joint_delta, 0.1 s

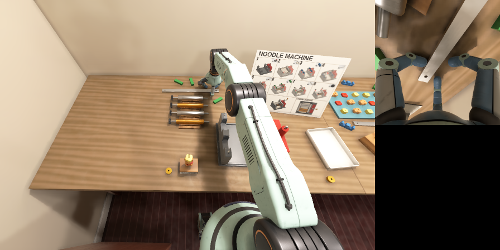R joints -5 77 28 0 63 6, 742 67 1, 14 1 -99, 99 -1 14, 46, tips 0 -31 132, 27 16 133, -27 16 133. Torso joints 321. Base. Head 0 57. Camera 38 210 696, 54 0 -84, 0 -100 0

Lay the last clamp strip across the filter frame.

R500502499500499500487t500508500i493496500m507495500 B500500500
